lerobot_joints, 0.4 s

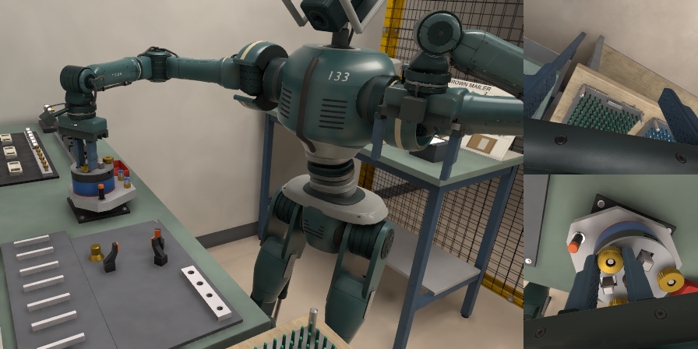R joints 86 74 -86 94 -91 90 3, 445 -434 134, 0 0 -100, 31 -95 0, 25. L joints 132 80 -94 136 -57 109 -118, 253 290 302, 0 0 -100, 0 100 0, 110. Torso joints 464. Base. Camera 934 519 536, -72 -58 -38, -64 76 6
{"right_j1.pos": 85.6, "right_j2.pos": 73.6, "right_j3.pos": -86.1, "right_j4.pos": 94.2, "right_j5.pos": -91.2, "right_j6.pos": 89.7, "right_j7.pos": 2.8, "right_grip.pos": 23, "left_j1.pos": 132.1, "left_j2.pos": 79.5, "left_j3.pos": -94.2, "left_j4.pos": 136.1, "left_j5.pos": -56.6, "left_j6.pos": 109.2, "left_j7.pos": -117.8, "left_grip.pos": 100, "t1.pos": 463.6, "forward.pos": 0.0, "left.pos": 0.0, "turn_left.pos": 0.0}

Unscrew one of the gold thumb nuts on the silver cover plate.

{"right_j1.pos": 86.7, "right_j2.pos": 73.3, "right_j3.pos": -87.3, "right_j4.pos": 94.2, "right_j5.pos": -90.9, "right_j6.pos": 89.6, "right_j7.pos": -49.0, "right_grip.pos": 0, "left_j1.pos": 132.1, "left_j2.pos": 79.7, "left_j3.pos": -94.2, "left_j4.pos": 136.2, "left_j5.pos": -56.7, "left_j6.pos": 109.2, "left_j7.pos": -117.9, "left_grip.pos": 100, "t1.pos": 463.9, "forward.pos": 0.0, "left.pos": 0.1, "turn_left.pos": 0.0}
